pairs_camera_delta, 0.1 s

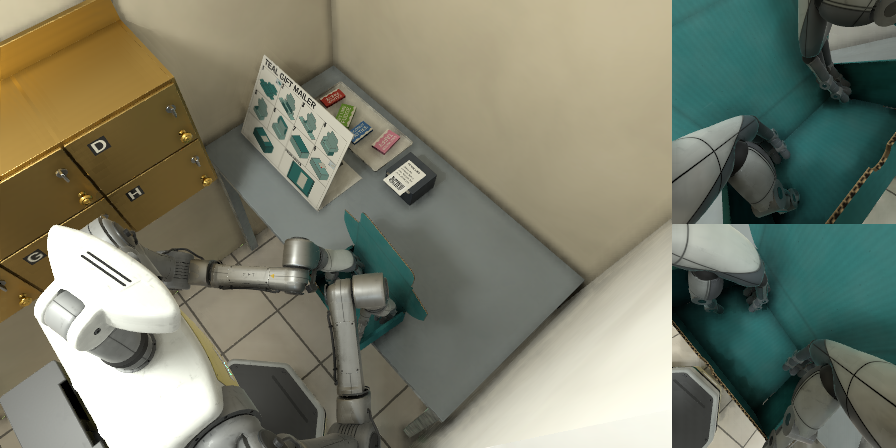R 86 277 1291, -23 82 53, 61 -30 73, 99, tips 9 -7 134, 25 108 135, 7 110 135, -7 112 131. L 26 163 1413, 7 52 85, -95 30 -10, 44, tips 14 -21 134, 24 -80 136, 6 -82 136, -11 -81 131. Base. Camera 2146, -2 -46 -89

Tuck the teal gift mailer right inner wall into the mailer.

R: position x=+9 y=+0 z=-2 rotation rx=-0.9 ry=-2.6 rz=-0.1 grip=-9 thumb thumb_x=+1 thumb_y=+4 thumb_z=+0 index index_x=+0 index_y=-4 index_z=+0 middle middle_x=-1 middle_y=-5 middle_z=+0 ring ring_x=-5 ring_y=-5 ring_z=+1 | L: position x=-5 y=+6 z=+13 rotation rx=-0.7 ry=-1.5 rz=+0.5 grip=+1 thumb thumb_x=-1 thumb_y=+3 thumb_z=+0 index index_x=+0 index_y=+0 index_z=+0 middle middle_x=+0 middle_y=+3 middle_z=+2 ring ring_x=+0 ring_y=+0 ring_z=+0 | base forward=+0 left=+0 turn_left=+0.0
